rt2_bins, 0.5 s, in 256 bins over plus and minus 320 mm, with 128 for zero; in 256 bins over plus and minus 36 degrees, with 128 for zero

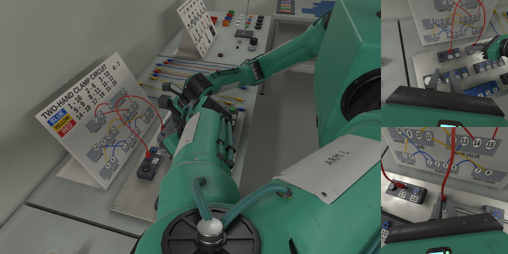R 591 -25 68, 54 26 -80, 43 -90 0, 12. L 487 185 196, 54 -25 -80, -42 -91 0, 26. Base. Camera 290 633 684, 23 -73 -65, -96 -29 -1

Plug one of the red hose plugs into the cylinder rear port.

0 128 128 133 128 128 128 255 128 128 128 128 128 128 195 128 128 128
